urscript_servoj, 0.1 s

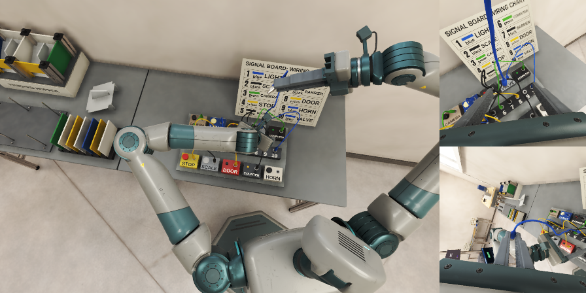R joints 134 46 -86 111 -52 50 -94, 491 -23 610, 31 81 -50, 0 -53 -85, 12. L joints 101 27 -86 132 -108 73 -116, 511 -33 255, 40 -41 -82, -71 -70 0, 100. Torso joints 719. Base. Camera 152 202 1157, 34 -6 -94, -19 -98 0
servoj([2.3412, 0.7982, -1.5063, 1.9423, -0.9128, 0.8670, -1.6489]) # right
rq_move(230) # right
servoj([1.7634, 0.4764, -1.5072, 2.3006, -1.8890, 1.2740, -2.0257]) # left
rq_move(56) # left
set_torso([0.719])
set_base([0.000, 0.000, 0.0000])

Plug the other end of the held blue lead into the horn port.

rq_move(255) # right
set_base([0.000, 0.000, 0.0005])
